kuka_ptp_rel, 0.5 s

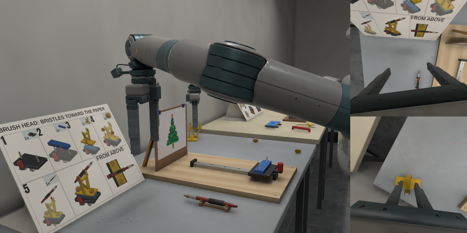R joints 106 46 -110 53 -76 89 -6, 726 -528 878, 0 0 -100, -19 98 0, 40. L joints 112 37 -98 81 107 -99 44, 673 263 988, 0 0 -100, 0 -100 0, 128. Torso joints 541. Base. Camera 335 1059 1214, 30 -94 -18, -95 -30 -3

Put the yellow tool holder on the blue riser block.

R: PTP_REL {A1 -0.75, A2 0.15, A3 0.11, A4 0.26, A5 -0.19, A6 -0.72, A7 0.13}
